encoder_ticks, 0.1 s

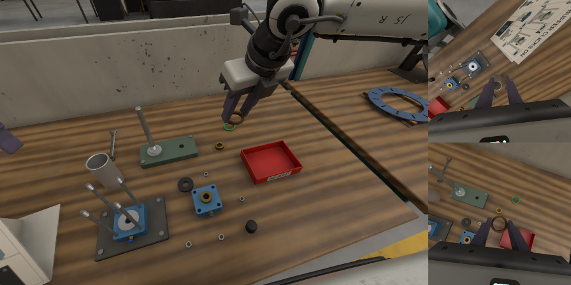R joints 113 44 -100 113 -89 76 55, 491 -144 205, 35 10 -93, 27 -96 -1, 46. L joints 111 58 -83 103 107 -111 -153, 415 296 274, 0 0 -100, 38 93 0, 30. Torso joints 367. Base. Camera 147 -16 494, 66 -14 -74, -20 -98 0
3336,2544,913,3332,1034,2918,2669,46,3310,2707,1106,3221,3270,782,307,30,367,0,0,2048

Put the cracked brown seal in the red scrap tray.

3295,2644,871,3410,954,2891,2693,25,3310,2706,1106,3222,3269,782,308,30,367,0,0,2048
